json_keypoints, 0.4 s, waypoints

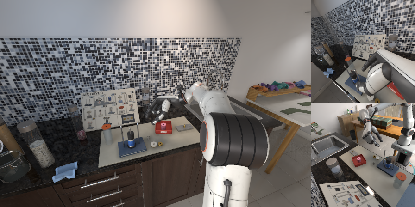R 622 23 212, -24 68 -69, 94 34 1, 28, tips 21 32 176, 22 101 178, 9 61 105, -14 57 94, -30 55 85. Camera 30 135 618, 86 -20 -46, -23 -97 0
{"arm": {"points": [650.7, -58.4, 295.3, 599.0, 14.7, 211.8, 644.2, 31.1, 212.1], "thumb": [21.3, 31.7, 176.5], "index": [21.6, 101.0, 178.2], "middle": [8.8, 61.3, 105.2], "ring": [-14.0, 57.0, 93.8], "little": [-30.5, 55.3, 84.7]}}

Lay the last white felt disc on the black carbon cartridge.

{"arm": {"points": [644.8, -79.1, 138.4, 596.0, -4.1, 55.2, 640.5, 10.3, 55.2], "thumb": [21.4, 31.5, 176.5], "index": [21.4, 100.4, 178.1], "middle": [8.8, 61.4, 104.9], "ring": [-14.1, 57.1, 93.5], "little": [-30.3, 55.2, 84.7]}}
